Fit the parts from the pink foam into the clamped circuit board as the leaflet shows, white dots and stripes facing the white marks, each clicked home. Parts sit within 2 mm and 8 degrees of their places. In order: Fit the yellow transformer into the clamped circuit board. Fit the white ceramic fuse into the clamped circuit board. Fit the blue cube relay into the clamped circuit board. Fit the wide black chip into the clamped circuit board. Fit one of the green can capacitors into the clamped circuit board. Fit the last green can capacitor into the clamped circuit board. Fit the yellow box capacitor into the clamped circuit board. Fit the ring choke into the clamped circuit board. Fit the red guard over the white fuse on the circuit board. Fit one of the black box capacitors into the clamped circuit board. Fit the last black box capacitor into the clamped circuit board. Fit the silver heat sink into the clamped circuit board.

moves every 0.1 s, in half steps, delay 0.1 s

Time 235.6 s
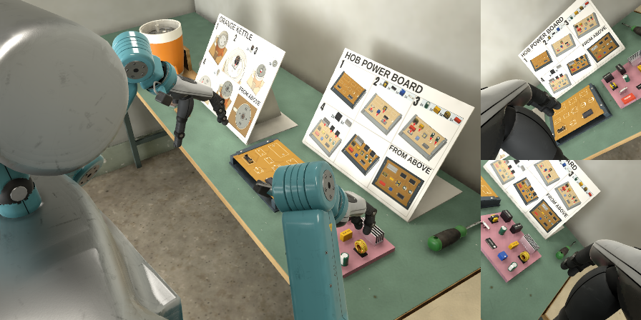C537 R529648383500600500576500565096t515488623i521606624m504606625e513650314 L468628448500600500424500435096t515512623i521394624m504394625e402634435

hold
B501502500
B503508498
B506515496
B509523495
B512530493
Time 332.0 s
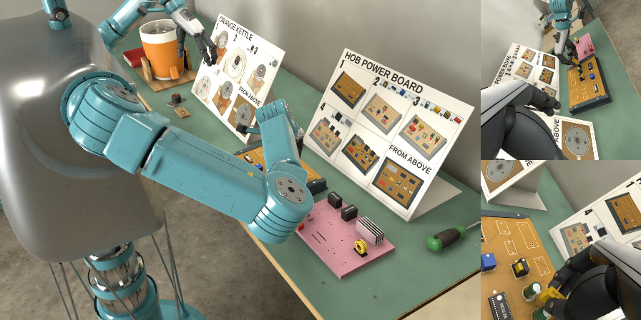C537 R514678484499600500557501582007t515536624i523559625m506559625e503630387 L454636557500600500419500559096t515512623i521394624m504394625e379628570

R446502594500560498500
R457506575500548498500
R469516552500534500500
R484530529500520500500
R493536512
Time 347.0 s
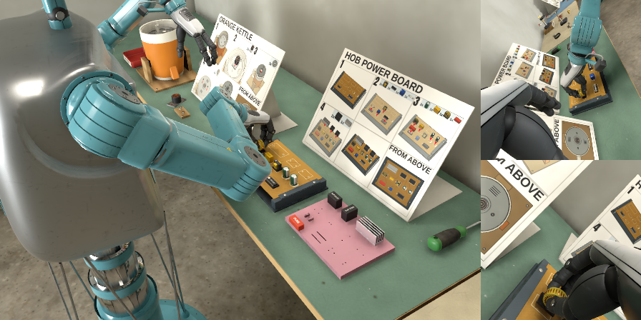C537 R498686516510599507585487551002t515539623i523556625m506556625e488642428 L454636557500600500419500559096t515512623i521394624m504394625e379628570

R500502500500498500500
R500502500
hold
R500502500
hold
R500500500
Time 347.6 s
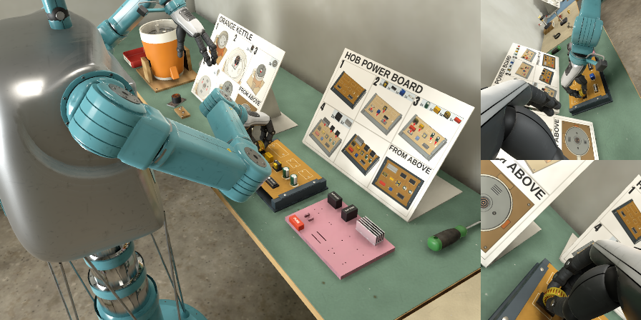C537 R498687516510599507584487552002t515539623i523556625m506556625e488642427 L454636557500600500419500559096t515512623i521394624m504394625e379628570

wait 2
R500502500
R500504500
R500508500500502500500
R500508500
R500508500
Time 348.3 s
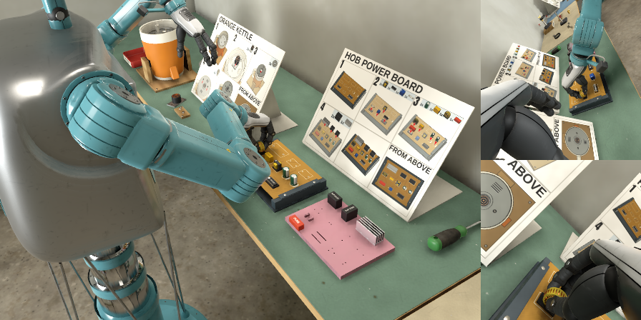C537 R498688516511599507585487551002t515539623i523556625m506556625e487642427 L454636557500600500419500559096t515512623i521394624m504394625e379628570

R500512500
R502514498
R502514498
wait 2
R502510498
R502504498
R502502500
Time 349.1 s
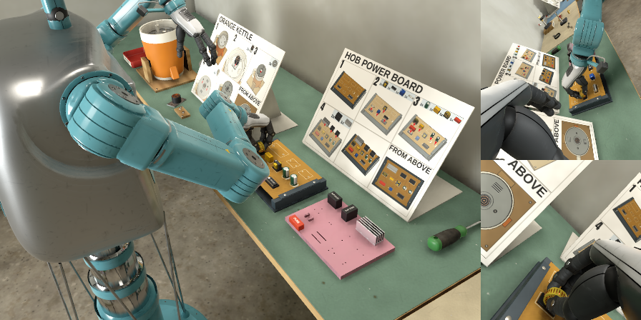C537 R497688516511599507585487551002t514539623i523556625m506556625e487643427 L454636557500600500419500559096t515512623i521394624m504394625e379628570

R502500500
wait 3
Rt501508497i499494497m500495497
Rt500503499i500498499m500498499
Rt500499500i500501500m500501500
Rt500499500i500501500m500501500
R500500500t500498500i500502500m500502500
Rt500497500i500503500m500503500
Rt500495500i500504500m500505500
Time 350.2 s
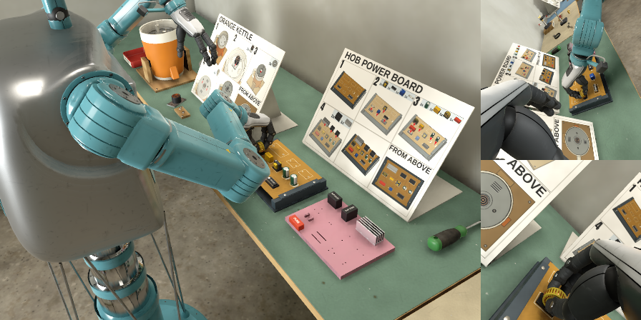C537 R498688516511599507585487551006t515537623i524558625m506558625e487642427 L454636557500600500419500559096t515512623i521394624m504394625e379628570

R500500500t500493500i500504500m500505500
Rt500494501
Rt500498501
hold
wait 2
R500486500
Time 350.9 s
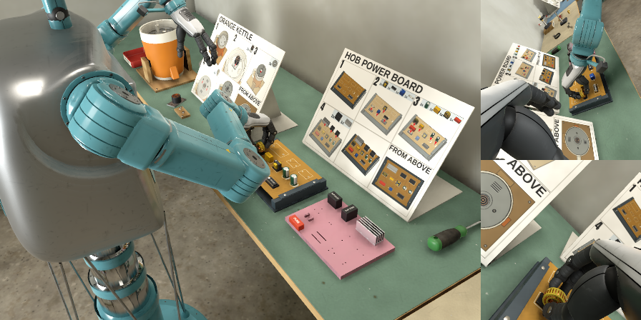C537 R498688516511599507585487551017t515531624i524563625m506563625e487642427 L454636557500600500419500559096t515512623i521394624m504394625e379628570

R500472500t500497500i500503500m500503500
R502462494
R505460484e519486489
R512472461498500502500e526490470
R516486439e527498448
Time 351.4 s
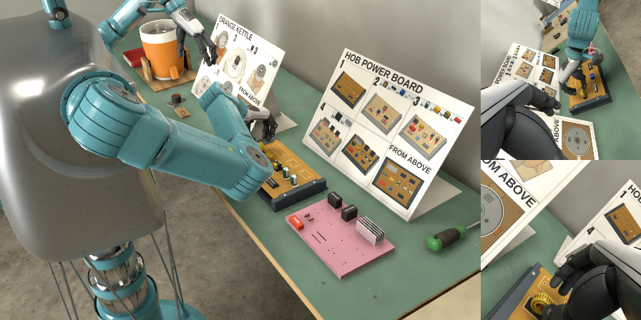C537 R498681514511599507585487551022t515528624i524565625m506566625e489641426 L454636557500600500419500559096t515512623i521394624m504394625e379628570

R523496414496502504500e527504422
R529500396496504504500e528502404
R531502384496504506500e525496390
R532500380496502506500e521486382
R534502378494502506500e514478379
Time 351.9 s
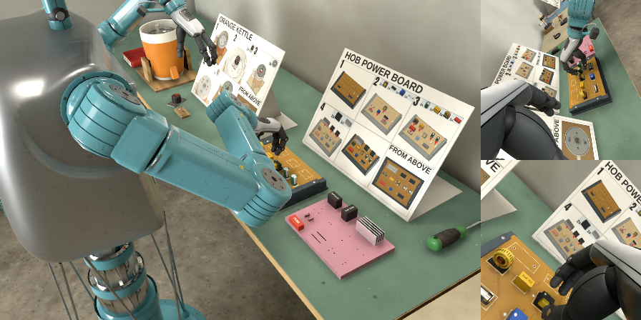C537 R504679491507600505586491550023t515528624i524566625m506566625e497640405 L454636557500600500419500559096t515512623i521394624m504394625e379628570

R534504380494502506500e508470379
R535512382496504506500e499464382
R533520386496504504500e489460386
R528532398496502504500e484462403
R523536418496502504500
